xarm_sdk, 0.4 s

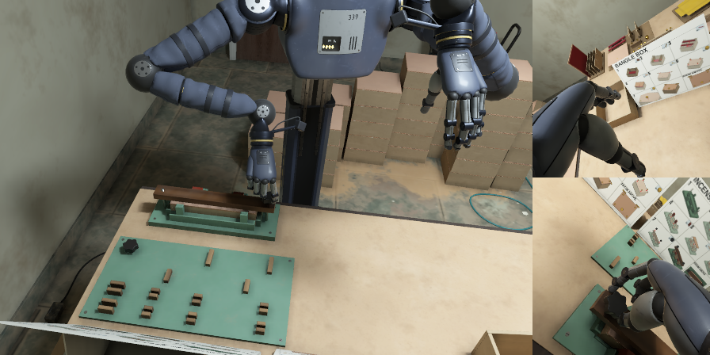R 358 -221 107, 2 0 -100, 100 -9 2, 10, tips -1 30 124, 32 64 126, 6 45 69, -10 42 62, -22 41 56. L 576 61 463, 0 0 -100, -100 0 0, 96, tips 15 12 123, 21 -106 124, 4 -106 125, -13 -107 122, -28 -104 102. Base. Camera 1207 -367 902, -75 13 -65, 14 99 3
right.set_servo_cartesian([357.9, -220.9, 107.4, 179.1, -0.1, 84.9])
right.set_gripper_position(85)
right.move_thumb(-1.2, 29.7, 124.2)
right.move_index(31.9, 64.0, 125.9)
right.move_middle(6.1, 44.7, 68.9)
right.move_ring(-10.2, 41.7, 62.2)
right.move_little(-22.4, 40.7, 55.8)
left.set_servo_cartesian([575.9, 61.2, 462.9, 179.9, 0.0, -90.0])
left.set_gripper_position(850)
left.move_thumb(15.1, 12.0, 123.1)
left.move_index(21.1, -105.7, 124.2)
left.move_middle(4.0, -106.2, 125.3)
left.move_ring(-12.5, -106.9, 121.5)
left.move_little(-28.1, -104.4, 102.2)
base.move(0.0, 0.0, 0.0)

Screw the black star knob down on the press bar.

right.set_servo_cartesian([357.4, -220.6, 107.4, 179.2, 0.0, 84.9])
right.set_gripper_position(0)
right.move_thumb(9.5, 34.2, 123.1)
right.move_index(24.0, 56.9, 122.8)
right.move_middle(6.1, 44.7, 68.2)
right.move_ring(-10.2, 41.6, 61.5)
right.move_little(-22.3, 40.7, 55.8)
left.set_servo_cartesian([575.8, 61.4, 462.9, 179.9, 0.0, -90.0])
base.move(0.1, 0.0, 0.0)
